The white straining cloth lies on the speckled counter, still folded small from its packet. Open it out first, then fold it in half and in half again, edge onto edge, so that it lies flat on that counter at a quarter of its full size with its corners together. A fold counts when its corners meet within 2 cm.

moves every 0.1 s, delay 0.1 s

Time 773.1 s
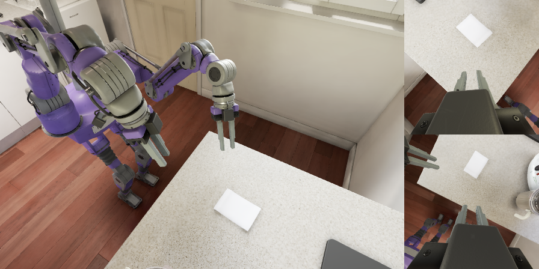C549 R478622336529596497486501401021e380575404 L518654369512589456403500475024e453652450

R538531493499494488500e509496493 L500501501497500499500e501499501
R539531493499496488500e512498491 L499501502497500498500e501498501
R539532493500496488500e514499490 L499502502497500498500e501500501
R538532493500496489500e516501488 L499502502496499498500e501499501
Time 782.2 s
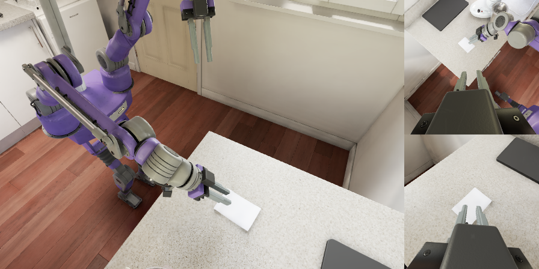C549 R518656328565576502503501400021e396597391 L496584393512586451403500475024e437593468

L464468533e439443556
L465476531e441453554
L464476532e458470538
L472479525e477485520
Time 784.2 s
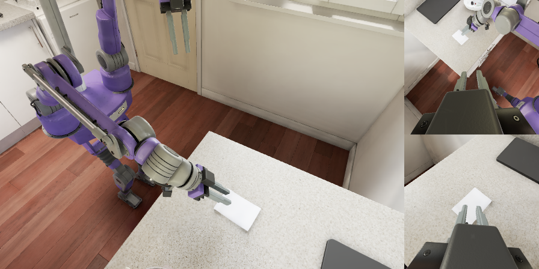C549 R518656328565576502503501400021e396597391 L484590403512587452403500475024e406568496

L520545479
L520545480501500500500
L520544480
L520543480501500500500
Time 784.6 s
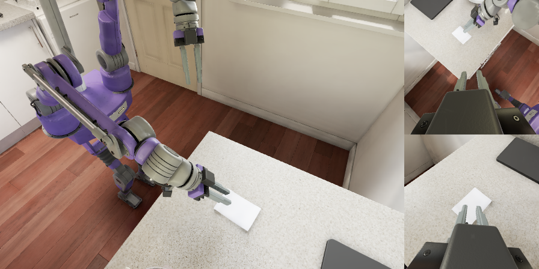C549 R518656328565576502503501400021e396597391 L492609394512587453403500475024e410570492

L520544480
L520545480501500500500
L520546480
L520546480
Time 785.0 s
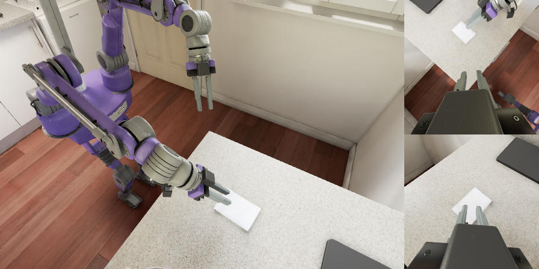C549 R518656328565576502503501400021e396597391 L501628385512588454403500476024e417574486

L519545480501500500500
L519544480
L519544479
L519543480
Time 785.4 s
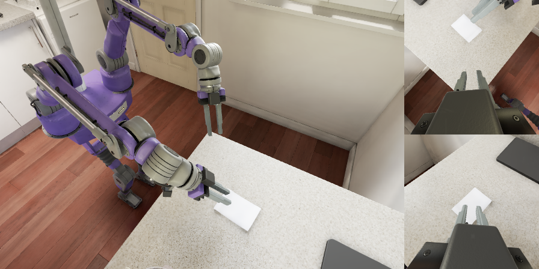C549 R518656328565576502503501400021e396597391 L509648377512588455403500476024e426581477

L517538483501499500500
L514530487
L508517492
L503506498
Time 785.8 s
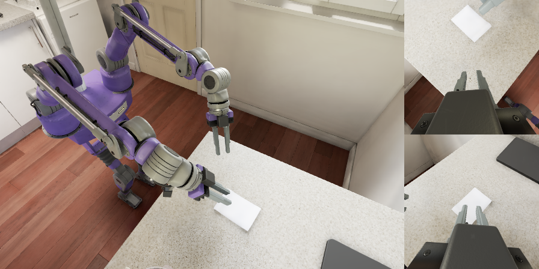C549 R518656328565576502503501400021e396597391 L516662370512589456403501475024e434590469

hold
hold
R500499500 L500499500
R501492499e501493499 L502493500e501493500
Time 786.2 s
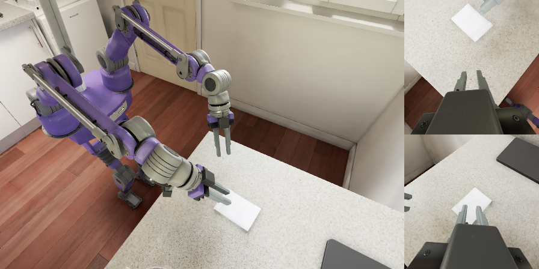C549 R518656328565576502503501400021e396597391 L516663370512589456403501475024e435591468

R502482499500500499500e502480499 L503483499500500499500e502481499
R503475498e502469498 L503474499e502470499
R503474498e503465498 L502474498e502466499
R502476499e503464499 L501476499e503466499
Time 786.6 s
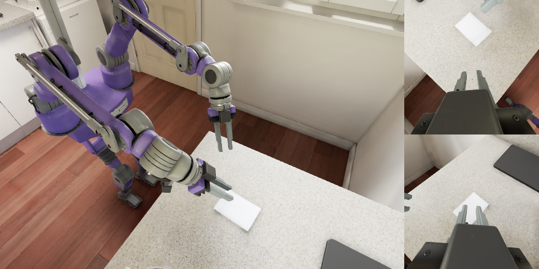C549 R519647328566575502503500400021e396590391 L517654369513589456403502475024e435584468

R499482500e503464499 L499482501e503466499
R497493502e503469498 L497492502e503471499
R496503502 L496502502
hold
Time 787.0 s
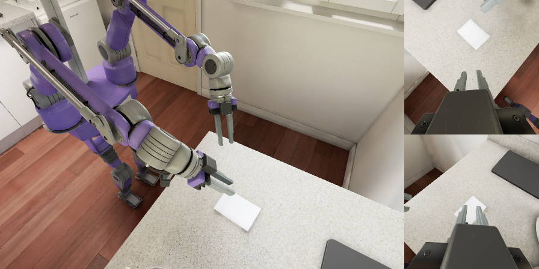C549 R519641328566575502503500400021e398575390 L517648369513588455403502475024e436570467

R497502501
L498495501500501500500
hold
R506503499500499501500 L504501498
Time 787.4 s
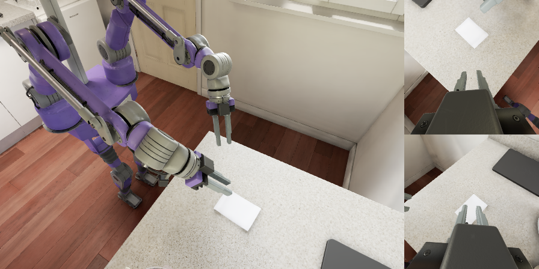C549 R517642329566575502503500400021e398574390 L515649370513589456403501475024e436570467

R513509498500498501500 L504503497
R520515498500497501500 L503505496501500500500
R529521497501495501500 L504507493
R534525496501494501500 L506508492501500501500
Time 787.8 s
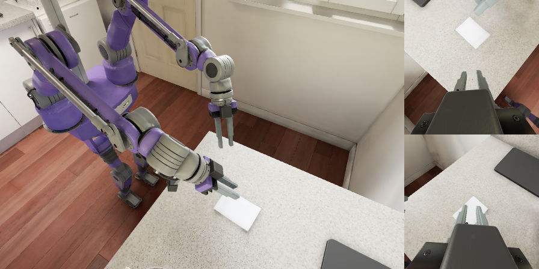C549 R524647328565576505506501400021e401579388 L517650369512589456403501476024e437571466

R534527495500495501500 L507508492501500501500
R529525497500497501500 L505507494
R522522499 L502504496
R516519499 L501502498
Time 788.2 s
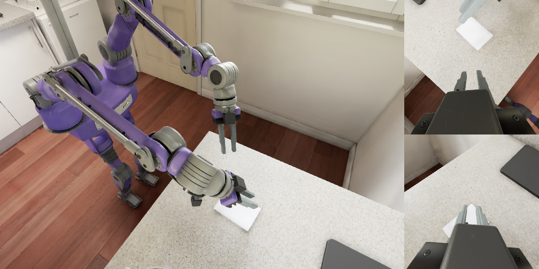C549 R537658326563577510513502401021e413598381 L519654366511590457403501476024e440575463

R512515499 L501501498
R508511499
R504506499 L501500499
hold
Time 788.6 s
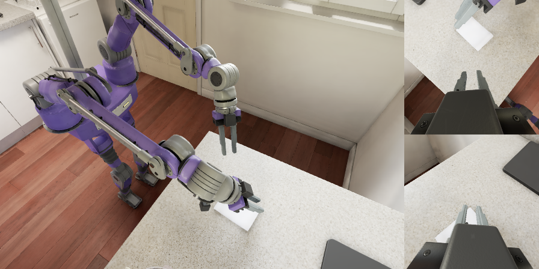C549 R542664326563577509512502401021e417608380 L520654365511590457403501476024e441576462

R500499500 L500500500
hold
R500502501
R499509502
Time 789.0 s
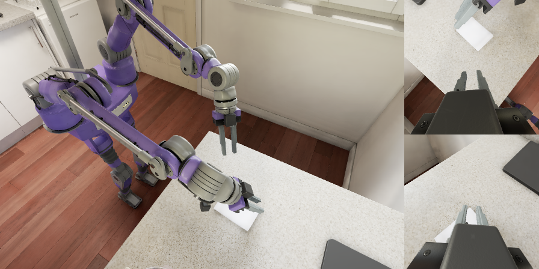C549 R542664326563577509512502401021e417608379 L520654365512590457403501476024e441576462

R499514503
R499513503
R499509502
R499505501
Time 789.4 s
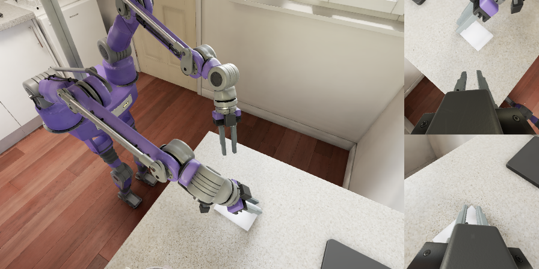C549 R541669327563577509512502401021e417608380 L520654365511590457403501476024e441576462

hold
hold
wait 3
R501501500
hold
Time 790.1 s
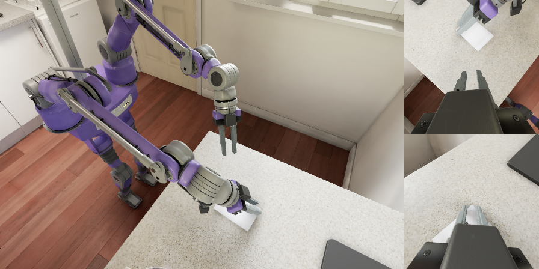C549 R541670327563577509512502401021e417607380 L520654365512590457403501476024e441576462

R500501500500500500492
hold
hold
R500501500
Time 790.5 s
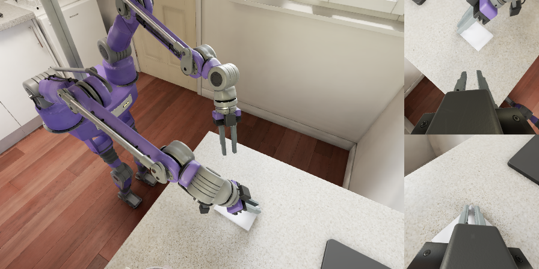C549 R541670327563577509512502401013e417608380 L520654365512590457403501476024e441576462

hold
R500501500
R500501500
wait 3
R500502500
hold
R500501500
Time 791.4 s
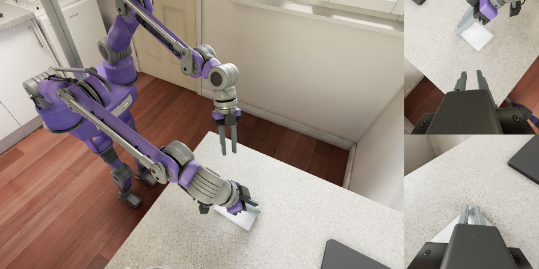C549 R541671327563577509512502401013e417608380 L520654365512590457403501476024e441576462

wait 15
R501502500
hold
R500501500
hold
hold
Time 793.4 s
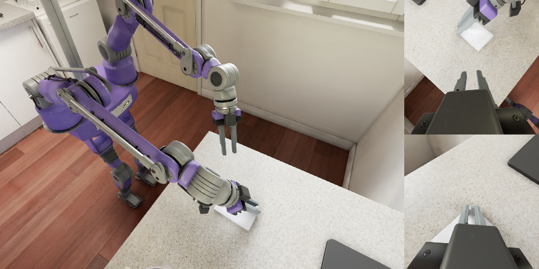C549 R541671327563577509512502401013e417608380 L520654365512590457403501476024e441576462

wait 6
R500502500
hold
hold
R501501500
hold
hold
R500502500
hold
R500501500
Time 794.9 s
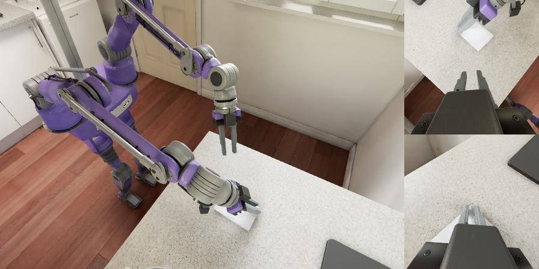C549 R541671327563577509512502401013e417608380 L520654365512590457403501476024e441576462

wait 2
R500502500500500500494
hold
R500501500
R501501500500500500503
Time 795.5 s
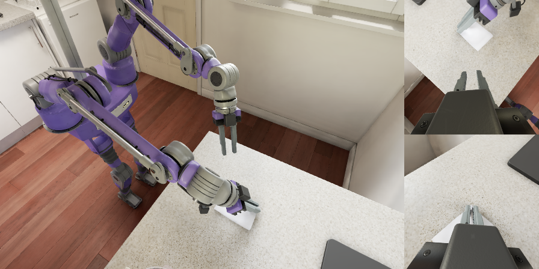C549 R541671327563577509512502401004e417607380 L520654365512590457403501476024e441576462

R501502500500500500495
hold
hold
hold
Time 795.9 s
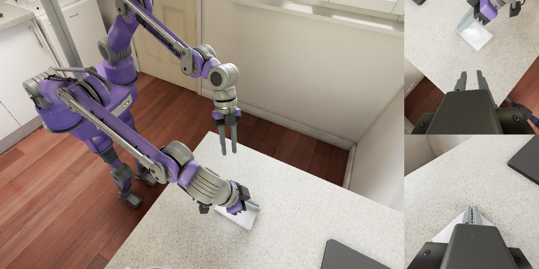C549 R541671327564577509512502401001e417607380 L520654365512590457403501476024e441576462

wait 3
R500491500500501500500 L500502496
R500480499500502500500 L500505491
R500472498500503499500 L499505488
R499470498500503498500 L499506487
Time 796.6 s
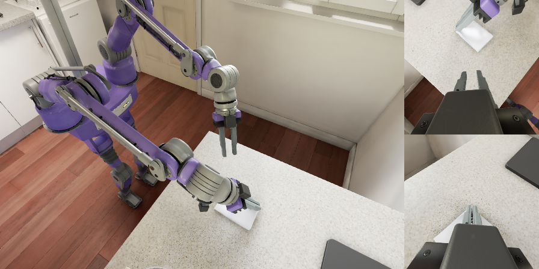C549 R541667327564577508511502401001e417605380 L520655363511590457403501476024e441577461

R498469498500504498500 L499507485
R498469497500504498500 L500507484
R499469497500504498500 L500507482
R499470497500504498500 L499508481
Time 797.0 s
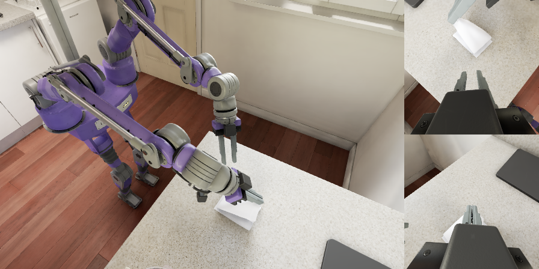C549 R540653326566575505506501400001e414598382 L519658357511590457403501476024e443581457

R499472498500503498500 L499508481
R499475499500503498500 L500507483
R499479499500503498500 L500506486
R500484499 L499504489
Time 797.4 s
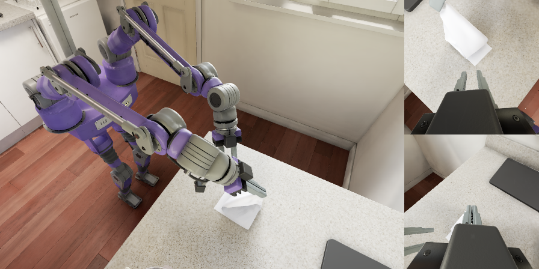C549 R540641325568573501501501400001e412594384 L519661349511590457403501476024e445588452

R500491499500501499500 L499502494
L500501498
hold
hold
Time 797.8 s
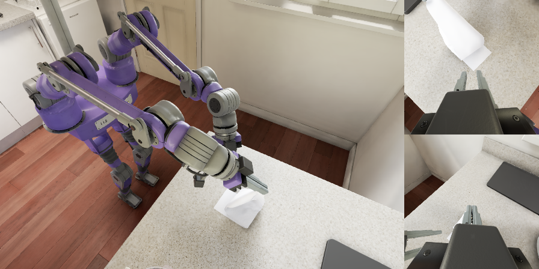C549 R540637325569572500499501400001e411592384 L519662346511590457403501476024e445590450

L500500500
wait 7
L501506493
L501511486
L501513484
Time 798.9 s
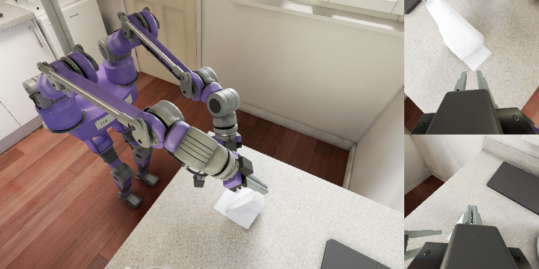C549 R540637325569572500499501400001e411592384 L519663345512590457403501476024e445591449

L500512486
L500512490
L500511493
L500510495
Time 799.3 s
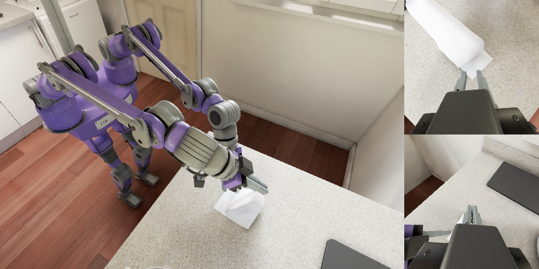C549 R540637325569572500499501400001e411592384 L519668339511590457403501476024e447599445

L500508497
L500504499
hold
L500500500
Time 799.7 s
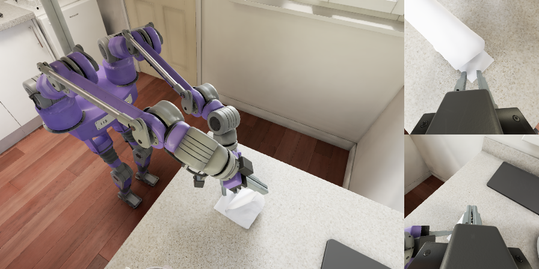C549 R540637325569572500499501400001e411592384 L519672338512590457403501476024e447601444

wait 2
L500501500
hold
L500502500
hold
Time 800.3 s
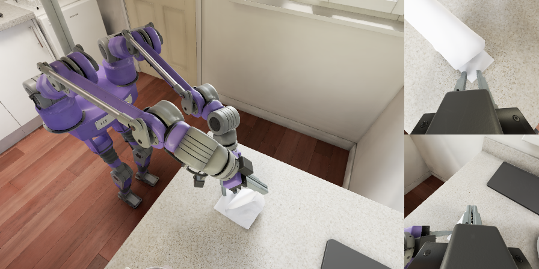C549 R540637325569572500499501400001e411592384 L519672338512590457403501476024e447601444

L500501500500500500491
L500501500
hold
R500500500 L500502500
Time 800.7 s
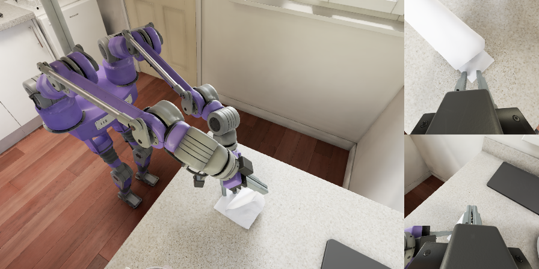C549 R540637325569572500499501400001e411592384 L519672338512590457403501476016e447601444

hold
hold
hold
L501501500
hold
hold
L500502500
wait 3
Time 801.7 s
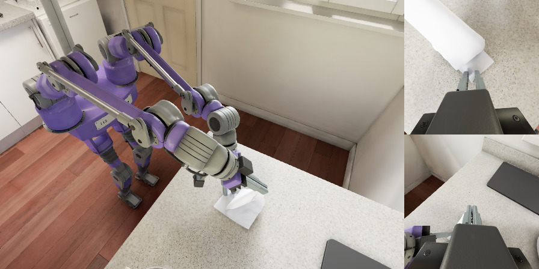C549 R540637325569572500499501400001e411592384 L519672338512590457403501476015e447601444

hold
L501501500
hold
hold
L500502500
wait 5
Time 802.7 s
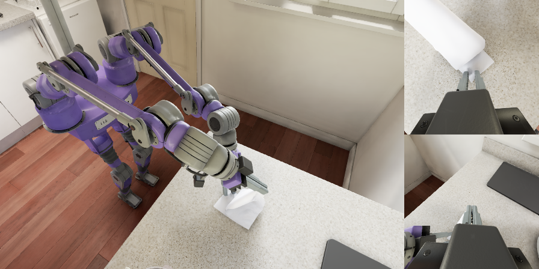C549 R540637325569572500499501400001e411592384 L519672338512590457403501476015e447601444

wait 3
L500501500
hold
hold
L501502499
hold
hold
L500501500
L500502500
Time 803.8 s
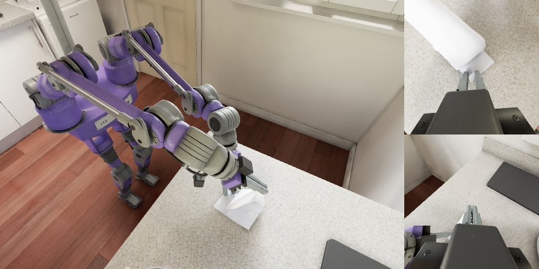C549 R540637325569572500499501400001e411592384 L519672338512590457403501476015e447602444

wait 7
L500501500
hold
hold
L501502500
hold
hold
hold
hold
L500501500501500500493
hold
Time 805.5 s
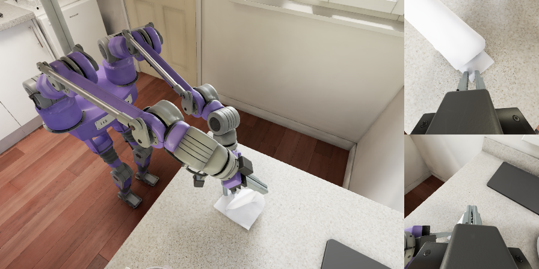C549 R540637325569572500499501400001e411592384 L519672338512590457403501476015e447601444

L500502499
hold
hold
hold
L500502500500500500495
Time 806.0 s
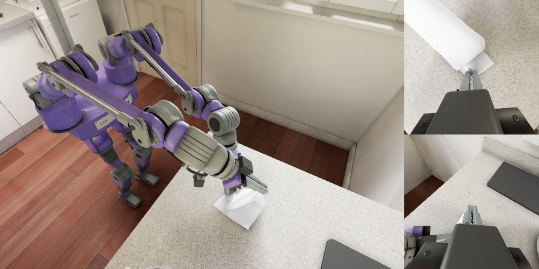C549 R540637325569572500499501400001e411592384 L519672338512590458403501476006e447602444

hold
hold
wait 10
R498503492500503500500 L497496510
R496506483500506499500 L493489521
